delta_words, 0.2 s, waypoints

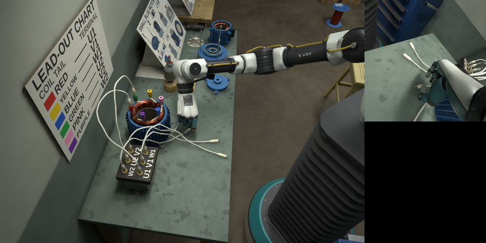R 32 867 710, -2 100 -4, 15 -4 -99, 13, tips 18 27 107, 17 67 108, 7 43 74, -10 40 66, -21 39 59. Base. Camera 911, 0 77 64, 100 0 0

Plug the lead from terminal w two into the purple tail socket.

R left 11 down 19 near 5 tipaway 0t500499500i500501500m500500499r500500500l500500500 B500500500
